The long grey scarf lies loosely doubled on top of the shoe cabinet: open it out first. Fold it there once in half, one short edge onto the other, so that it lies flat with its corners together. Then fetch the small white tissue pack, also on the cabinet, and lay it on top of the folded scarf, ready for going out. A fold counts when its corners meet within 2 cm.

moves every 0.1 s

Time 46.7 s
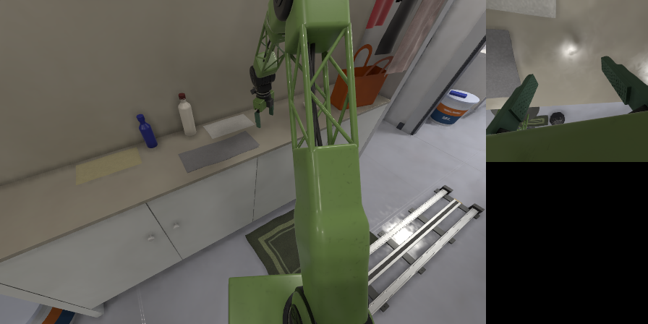C547 R533647465513599510560484578104e536508373

R550499537498488501500
R550499537498488501500
R550500537498488501500
R551500537498488502500
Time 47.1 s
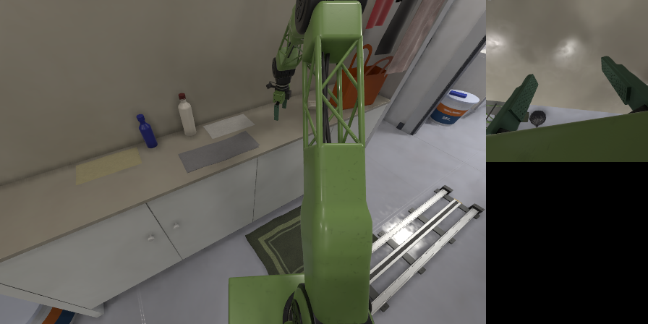C547 R555646482509599508545489588104e550517382

R550499537498488502500
R550500537498488501500
R550501536498488501500
R550500536498488502500
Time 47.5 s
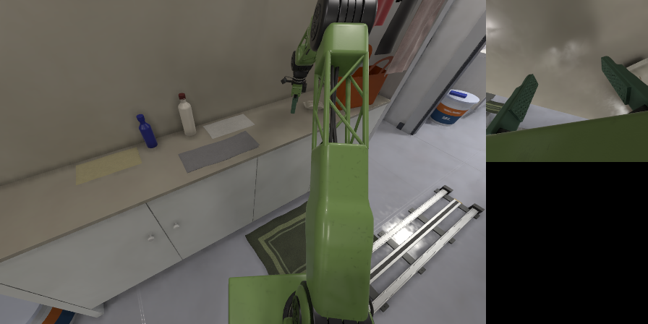C547 R577646498505600505528494596104e564529392

R551499537498489502500
R550500537498489501500
R549501536498488501500
R543500531498490501500
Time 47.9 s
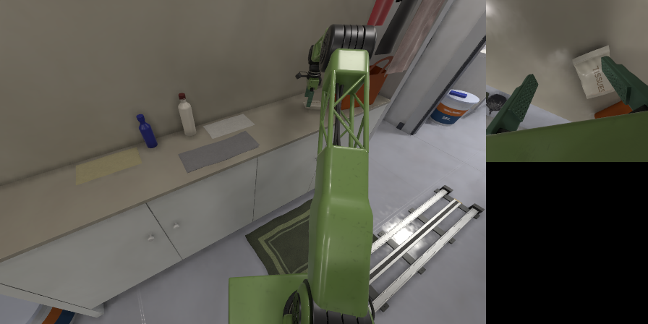C547 R599645514501600502511498599104e577549404

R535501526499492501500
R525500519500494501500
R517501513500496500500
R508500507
